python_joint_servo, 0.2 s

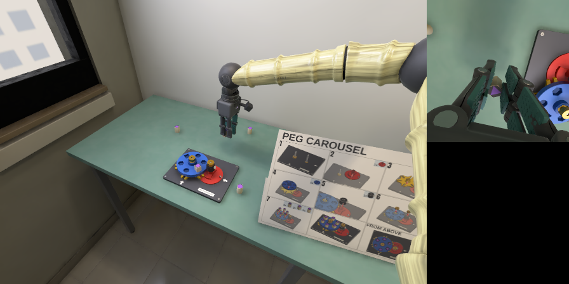R joints 114 31 60 94 111 73 2, 791 -102 108, -1 0 -100, -79 61 1, 19. Torso joints 574. Base. Head -3 41. Camera 135 -5 612, 76 -4 -65, -5 -100 0
arm.servo_j([1.991, 0.535, 1.044, 1.647, 1.931, 1.268, 0.041])
arm.gripper.move(0.019)
torso.move(0.574)
base.move(0.000, 0.000, 0.000)
head.move(-0.054, 0.707)

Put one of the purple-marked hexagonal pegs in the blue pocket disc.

arm.servo_j([1.992, 0.536, 1.076, 1.674, 1.922, 1.290, -0.166])
arm.gripper.move(0.009)
